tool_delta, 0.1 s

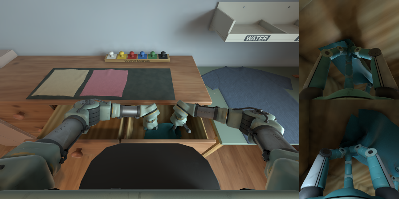R 179 715 364, 6 99 13, -100 6 3, 0, tips 0 -5 141, 7 3 143, -8 2 143. L 2 724 353, 0 99 13, 0 -13 99, 0, tips 0 11 143, 5 -4 142, -5 -4 142. Base. Head 0 50. Camera 1390, 0 77 63, 100 0 0

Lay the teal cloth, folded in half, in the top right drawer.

R487501513500490501506t500509494i481490486m520491486 L499509507490500500502t500486492i484510488m516510489 B500500500
